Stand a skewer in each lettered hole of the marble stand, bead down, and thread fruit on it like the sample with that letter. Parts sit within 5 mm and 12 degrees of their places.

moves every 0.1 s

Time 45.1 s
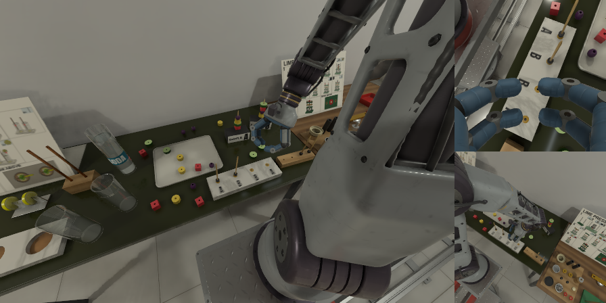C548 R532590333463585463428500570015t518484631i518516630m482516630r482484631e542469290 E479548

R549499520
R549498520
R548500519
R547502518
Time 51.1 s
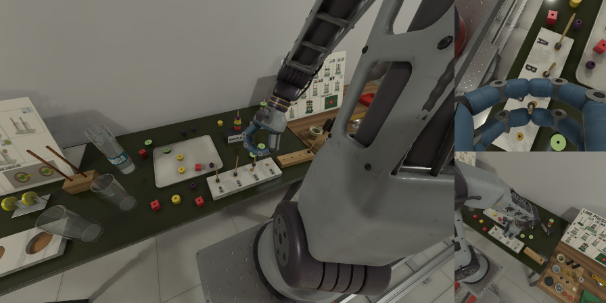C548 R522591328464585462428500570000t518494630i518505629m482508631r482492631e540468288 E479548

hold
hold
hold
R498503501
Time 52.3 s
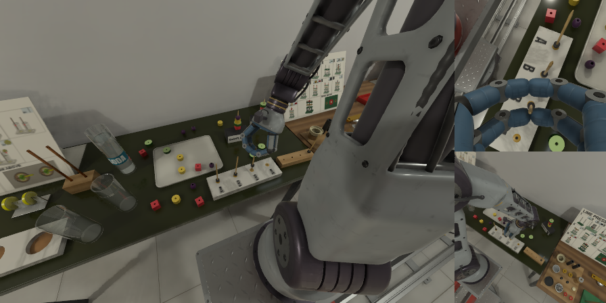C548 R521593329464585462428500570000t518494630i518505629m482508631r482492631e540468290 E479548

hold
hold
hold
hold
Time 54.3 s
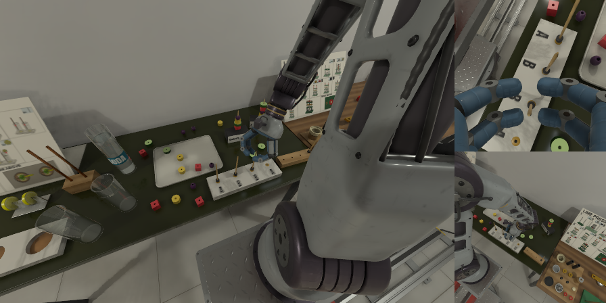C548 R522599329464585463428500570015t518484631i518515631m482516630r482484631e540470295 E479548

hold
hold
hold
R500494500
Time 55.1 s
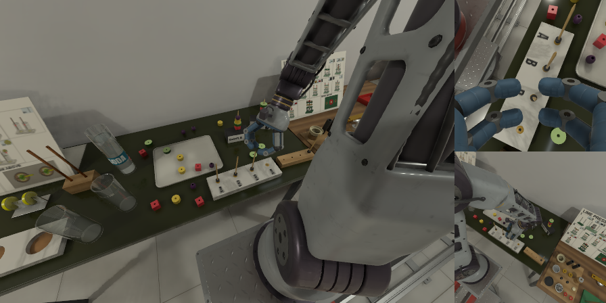C548 R525592330464585463428500570016t518484630i518516631m482516630r482484631e541468290 E479548

R537495513
R545499515
R549500517
R550501519
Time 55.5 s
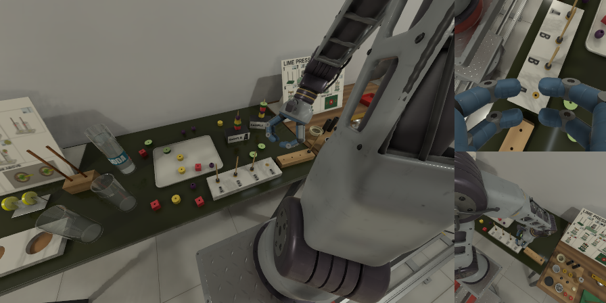C548 R546590338463585463428500570016t518484630i518516631m482516630r482484631e547470295 E479548

R551501519
R551501519
R551501519
R549499518
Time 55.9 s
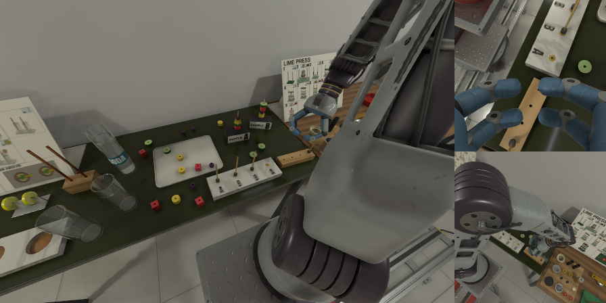C548 R568590346463585463428500570016t518484630i518516631m482516630r482484631e558475303 E479548

R547498516
R539499513
R530499510
R520500506
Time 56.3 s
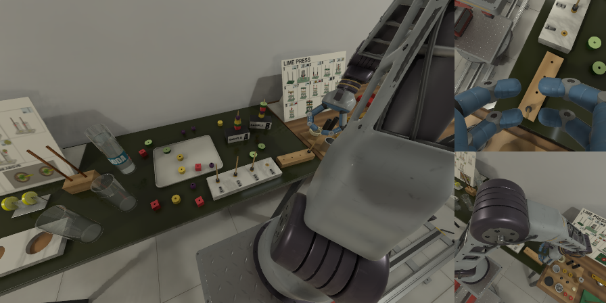C548 R583590351463585463428500570016t518484630i518516631m482516630r482484631e566480309 E479548

R512501503500500500500
R505500501
hold
hold
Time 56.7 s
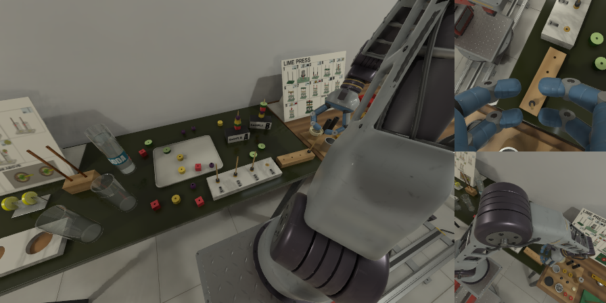C548 R585590351463585463428500570016t518484630i518516631m482516630r482484631e568481310 E479548

hold
hold
R500505500
R500511500
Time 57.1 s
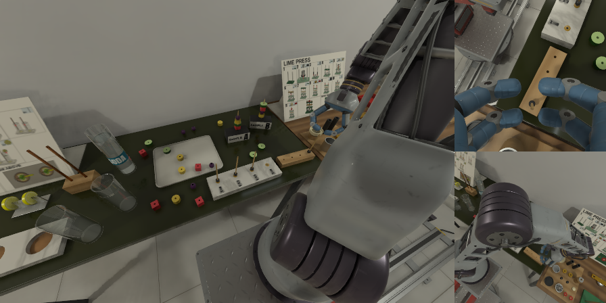C548 R585590351463585463428500570016t518484630i518516631m482516630r482484631e568481310 E479548

R500517499
R500520499
R500516500
R499510501
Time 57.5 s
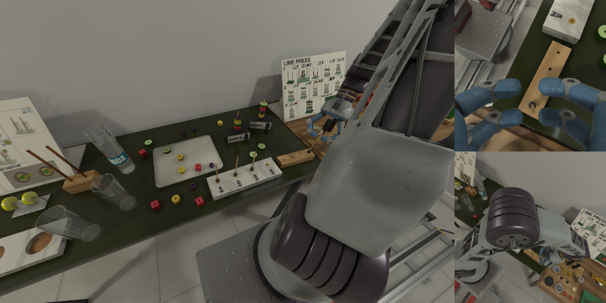C548 R585598351463585462428500570016t518484630i518516631m482516630r482484631e570484313 E479548

hold
hold
hold
hold
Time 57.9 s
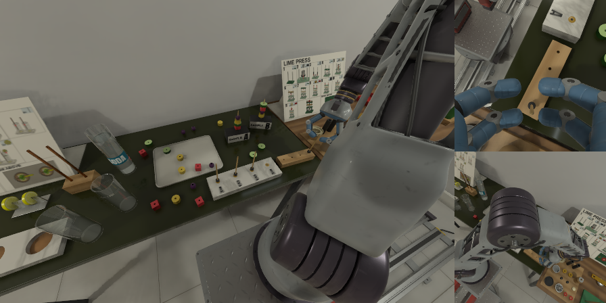C548 R585599351463585462428500570016t518484630i518516631m482516630r482484631e570484313 E479548

hold
Rt500504500i500497500m500497500r500503500
Rt500506500i500495500m500495500r500505500
Ri500495500r500505500
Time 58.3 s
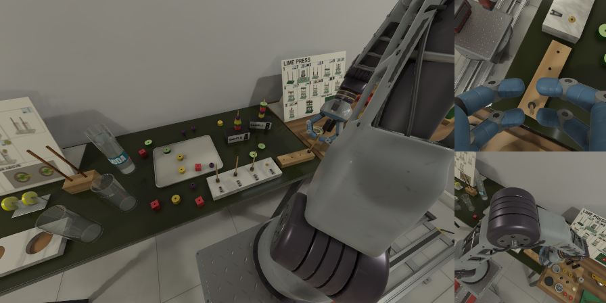C548 R585599351463585463428500570011t518487630i518514631m482514630r482486631e570484313 E479548

Rt500503500i500495500m500495500r500505500
Rt500503501i500495500m500495500r500505500
Ri500495500m500495500r500505500
Rt500503500i500495500m500495500r500505500
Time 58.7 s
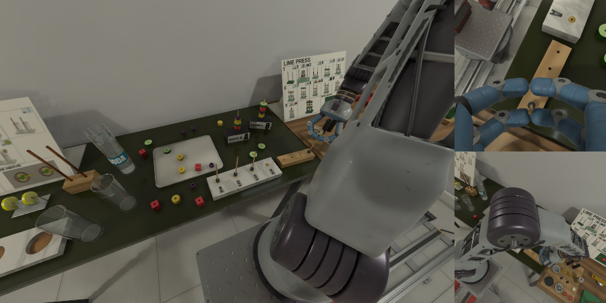C548 R585599351463585463428500570000t518492631i518508631m482508631r482492631e570484313 E479548

Rt500504500i500496500m500496500r500504500
Rt500501499i500498499m500498498r500503498
Rt500502498i500496497m500495496r500506496
Rt500504496i500492494m500491494r500509494
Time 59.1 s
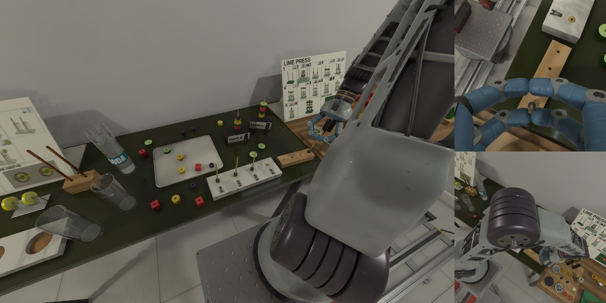C548 R585599351463585463428500570000t518493630i518506630m482508631r482493631e570484313 E479548

Rt500505496i500492494m500490493r500509493
Rm500490494
R500498500i500493496
R500492500
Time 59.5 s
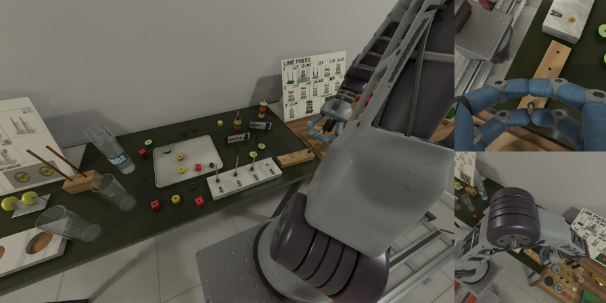C548 R585598351463585463428500570000t518494629i518505629m482508631r482493631e570484313 E479548

R500484499r500510494
R500477499
R495476498
R488480496
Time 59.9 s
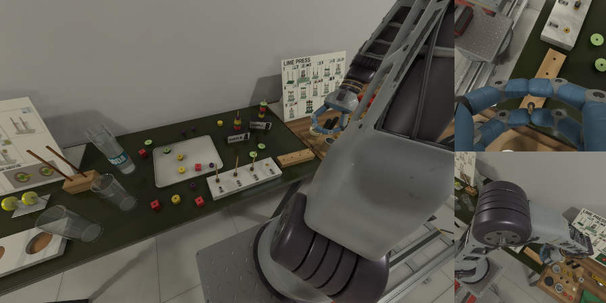C548 R584590351464585463428500570000t518494629i518505629m482508631r482493631e567481309 E479548

R477487492
R465494487
R456499483
R453501482
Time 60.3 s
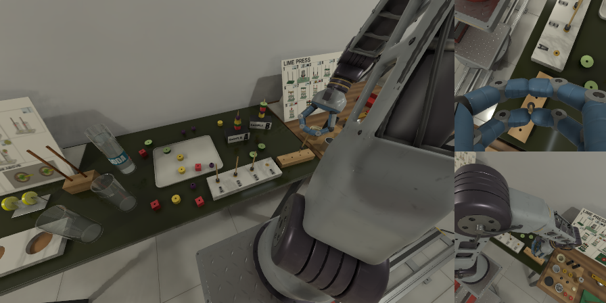C548 R568587344464585462428500570000t518494629i518505629m482508631r482493631e559475303 E479548

R452500483
R452500483
R455500484
R459500485
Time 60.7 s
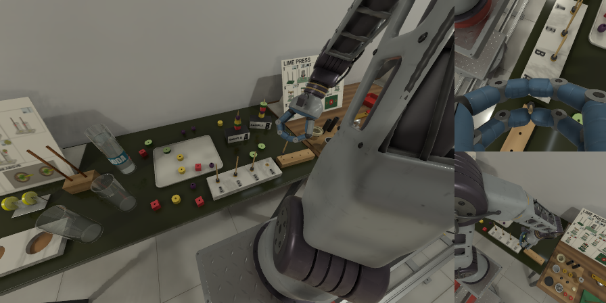C548 R548587337464585462428500569000t518494629i518505629m482508631r482493631e549471295 E479548

R467503488
R477508491
R486511495
R493511498
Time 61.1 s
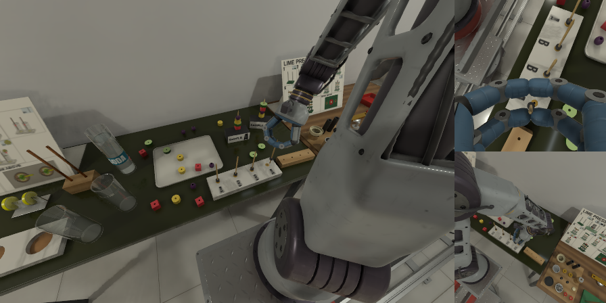C548 R539590334464585462428500570000t518494629i518505629m482508631r482493631e546470293 E479548

R498508500
hold
hold
hold
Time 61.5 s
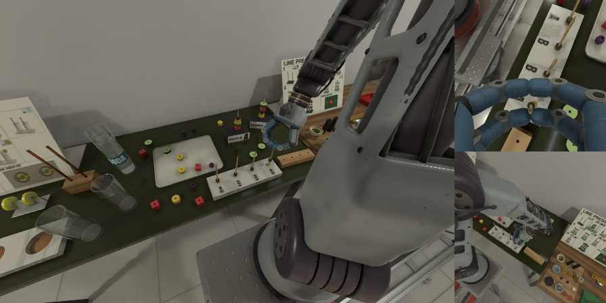C548 R538592334463585462428500570000t518494629i518505629m482508631r482493631e546470294 E479548

hold
hold
R498502502
R496504504
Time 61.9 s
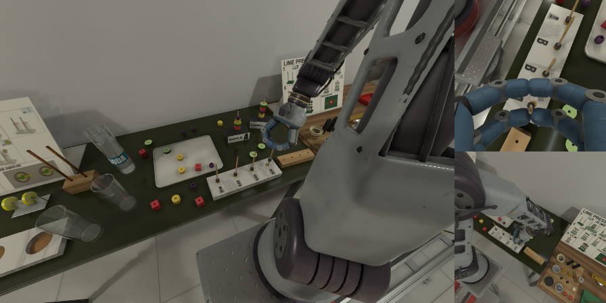C548 R538592335463585463428500570000t518494629i518505629m482508631r482493631e546470295 E479548

hold
hold
R500500500
hold
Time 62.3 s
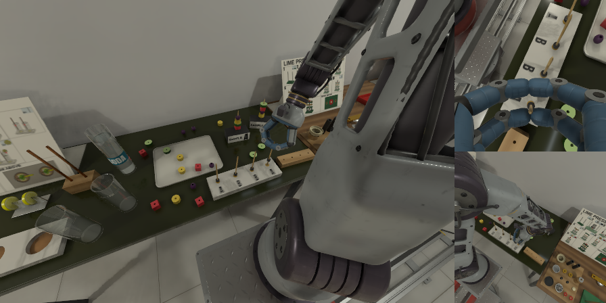C548 R537593335463585462428500570000t518494629i518505629m482508631r482493631e546471296 E479548

hold
R500503499
R500505499
hold
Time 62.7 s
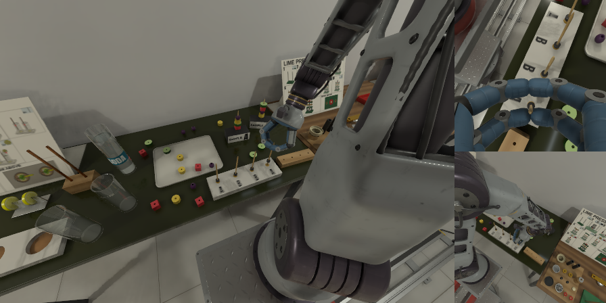C548 R537594335463585462428500570000t518494629i518505629m482508631r482493631e546471297 E479548

hold
hold
hold
hold
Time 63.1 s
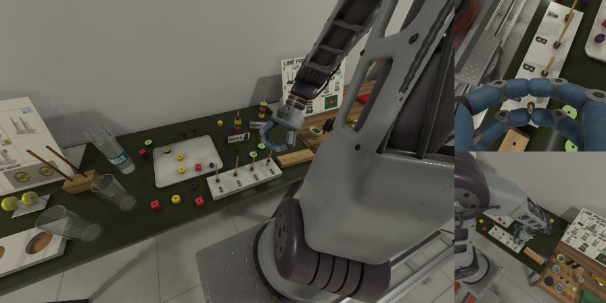C548 R537594335463585463428500570000t518494629i518505629m482508631r482493631e546471297 E479548

R500505501
R500510501
R501511500
R501509500
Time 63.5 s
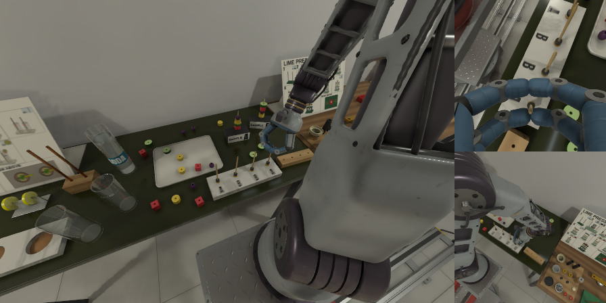C548 R538598335463585462428500570000t518494629i518505629m482508631r482493631e547472299 E479548

R501505500
hold
hold
hold
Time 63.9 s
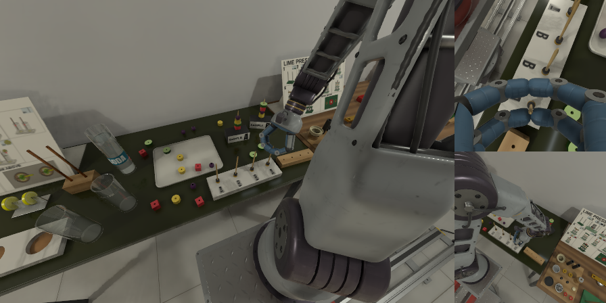C548 R538599335463585463428500570000t518494629i518505629m482508631r482493631e547472300 E479548

Rt500503498i500495497m500492495r500508495
Rt500498499i500501499m500498497r500502497
Rt500492501i500508501m500506499r500494499
Rt500491502i500511501m500508500r500492500
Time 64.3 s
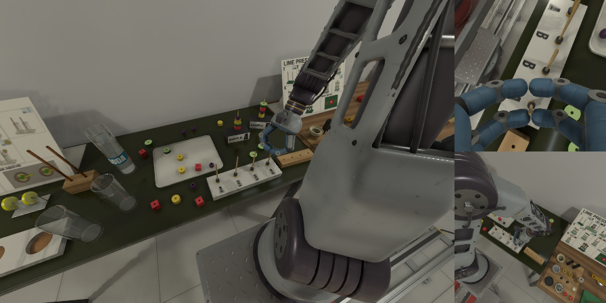C548 R538599335463585463428500570005t518488630i518509629m482510629r482490629e547472300 E479548

Rt500494501m500508501r500491501
Ri500505501r500495501
hold
hold
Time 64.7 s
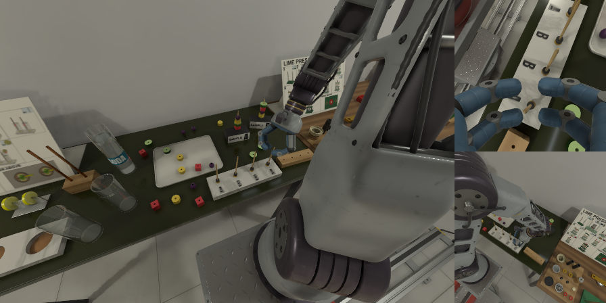C548 R538599335463585463428500570016t518484630i518516631m482516630r482484631e547472300 E479548

R500497500
R500493500
R500486499
R500478499
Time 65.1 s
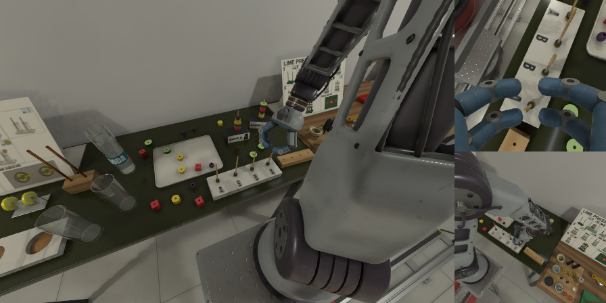C548 R538594335463585463428500570016t518484630i518516631m482516631r482484631e546471298 E479548

R501474499
R501476500
R500482500
R500489500
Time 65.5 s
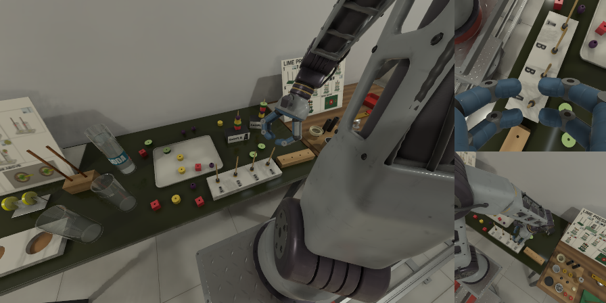C548 R538586335464585463428500570016t518484630i518516631m482516631r482484631e545469290 E479548

R500494500
hold
hold
hold
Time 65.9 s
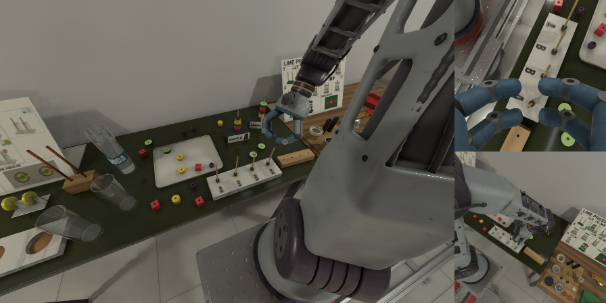C548 R538584335463585463428500570016t518484630i518516631m482516631r482484631e544468289 E479548

Rt500498502i500502502m500502502r500498502
Rt500486511i500514511m500514511r500486511
Rt500467517i500535517m500535517r500465517
Rt500455513i500547513m500547513r500453513
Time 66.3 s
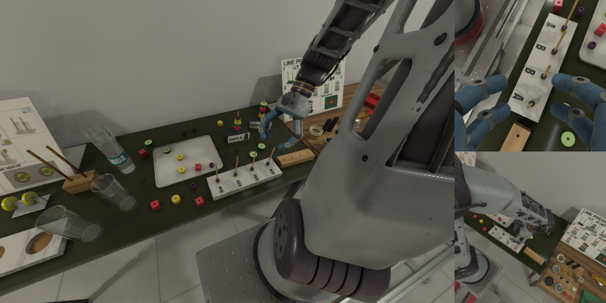C548 R538584335463585463428500570047t518468642i518531643m482532642r482469643e544468289 E479548

Rt500462505i500542504m500541504r500459504
Rt500475499i500526499m500525499r500475499
Rt500488498i500511498r500489498
hold
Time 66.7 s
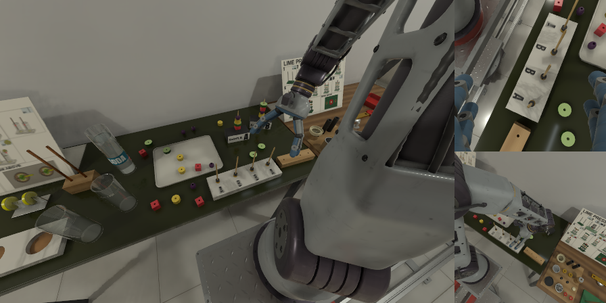C548 R538584335463585463428500570126t518427647i518574647m482574647r482427647e544468289 E479548

hold
R498495499t500508500i500497500m500496500r500503500
R494491496500498500500t500512500i500493500m500493500r500507500
R485493490501494499500t500512500i500491500m500491500r500509500
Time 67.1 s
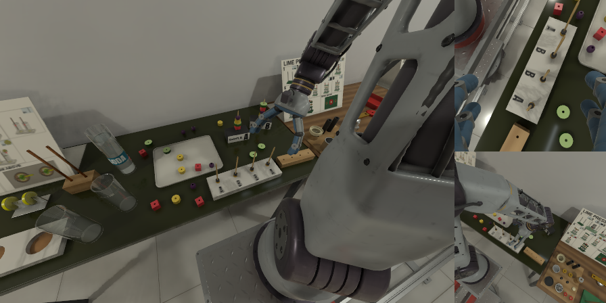C548 R536582334464585462427500568116t518436647i518568647m482568647r482432647e544468287 E479548

R477498486501490499500t500508500i500490500m500490500r500510500
R473500484501486499500t500506500i500490500m500490500r500510500
R472501484502484499500t500504500i500490500m500490500r500510500
R472500484502483499500t500504500i500489500m500490500r500511500
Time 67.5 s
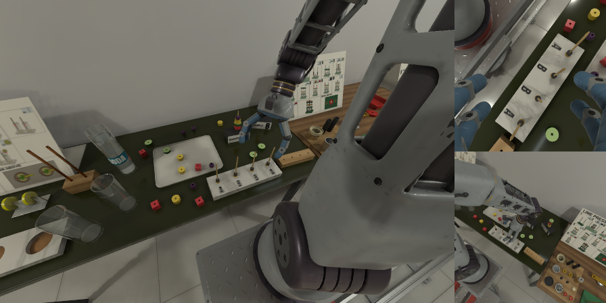C548 R525582327475587458414500551095t518444647i518555647m482556647r482444647e539466282 E479548

R472500484502482499500t500505500i500489500m500490500r500511500
R473501484503482499500t500506500i500489500m500490500r500511500
R473502483503482499500t500507500i500489500m500490500r500511500
R473503483502483500500t500507500i500489500m500489500r500511500
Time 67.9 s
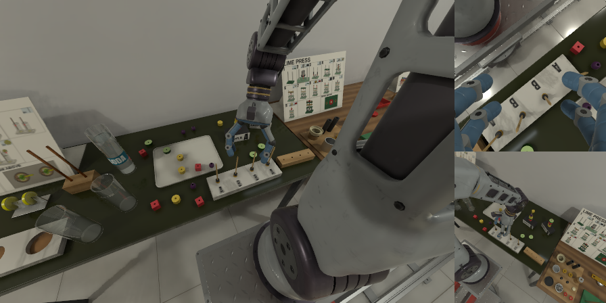C548 R513583319489589456403501526074t518452647i518542647m482543647r482458647e535465277 E479548

R472503483502483500500t500508500i500489500m500489500r500511500
R473502483502482500500t500508500i500489500m500489500r500511500
R474501484502482500500t500508500i500488500m500489500r500512500
R474501485503483501500t500509500i500494500m500489500r500507500
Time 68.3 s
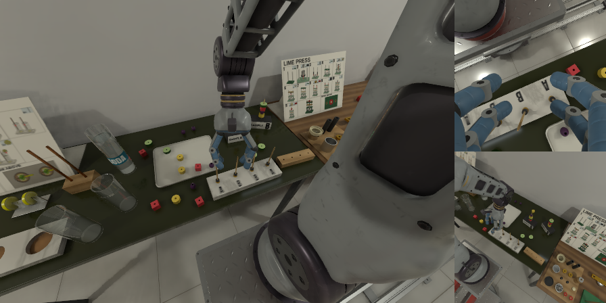C548 R502583312501591458400501499051t518462647i518529647m482530647r482471647e532465274 E479548

R473501486503483501500t500510500i500494500m500494500r500506500
R473500484502482501500t500511500i500496500m500495500r500504500
R473500483502482501500t500501499i500498499m500497499r500502499
R473501483502483502500t500504499i500492498m500492498r500508498
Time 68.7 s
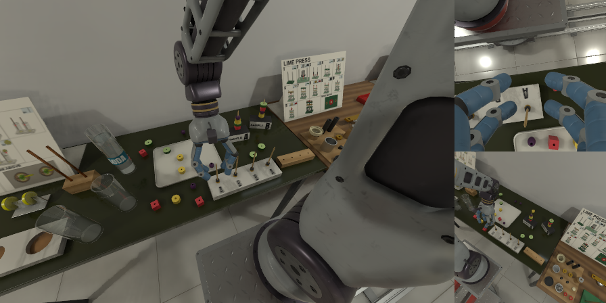C548 R490584306511592463404501472038t518471646i518524647m482524647r482476646e529465272 E479548

R474502484502483502500t500502500i500499500m500499500r500501500
R474504484502483501500t500504500m500501500
R475508485502484501500t500499500i500501500m500502500r500499500
R481519490501488502500t500503499i500494498m500495498r500506498
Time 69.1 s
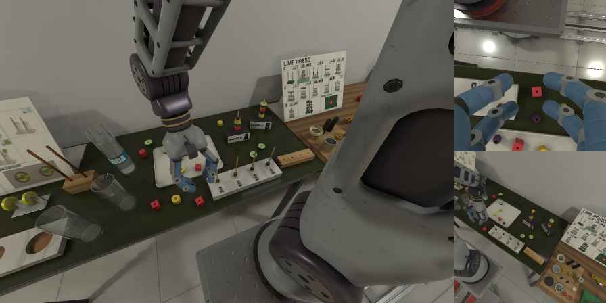C548 R480587300518594470414501450033t518473646i518522646m482522646r482478646e524466272 E479548

R489531494501493502500t500501500i500501500m500501500r500499500
R496541497500497501500i500500501m500499500r500500501
R501543497t500504499i500496499m500495499r500504499
R502539499t500501501i500502501m500502501r500498501
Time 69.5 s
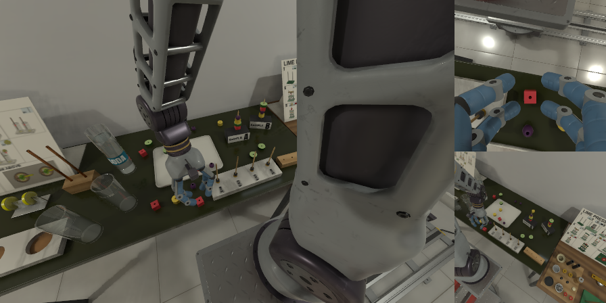C548 R478602298519594471416500446029t518476646i518520646m482520646r482480646e513469280 E479548

R501531500
R499522502t500499501i500504501
R499513501r500498500
R500506500m500501500
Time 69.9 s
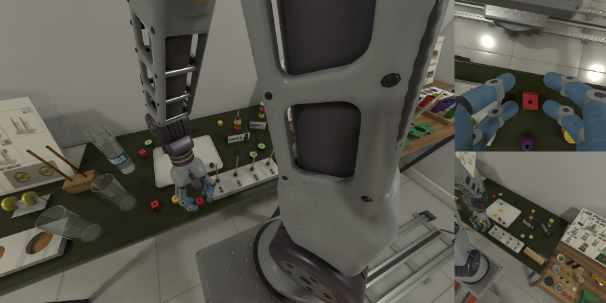C548 R478612298518594471416500446031t518476647i518523647m482523647r482477647e505473286 E479548

hold
hold
hold
R500505501
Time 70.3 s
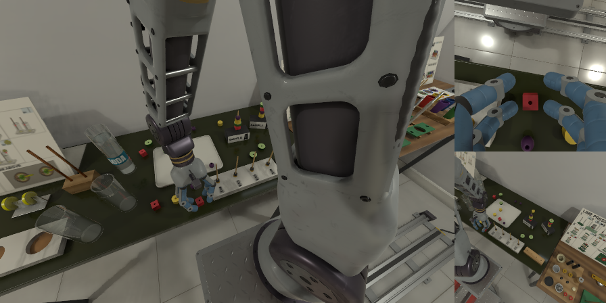C548 R478613298518594471416500446031t518476647i518523647m482523647r482477647e505473286 E479548

R500511501
R500516500500501500500
R500518499501502500500
R500516501
